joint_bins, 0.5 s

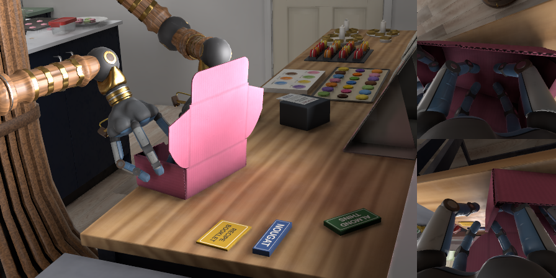R joints 61 56 -117 125 15 -88 39, 587 -180 867, 52 -11 -85, 72 59 37, 45, tips 0 -35 179, 32 -3 178, -2 30 177, -35 0 179. L joints 32 45 -83 91 60 -83 -7, 624 -28 830, -8 -32 -94, -51 83 -24, 51, tips 0 36 179, 34 0 178, 0 -35 179, -37 0 179. Torso joints 418. Base. Camera 1238 -1339 1411, -38 86 -34, 92 39 -5

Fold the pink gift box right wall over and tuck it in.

103 146 112 129 100 114 111 65 128 128 128 130 130 129 130 133 130 128 128 128 128 128 129 129 128 127 129 86 128 125 127 128 128 128 128 128 128 129 128 128 128 128 128 128
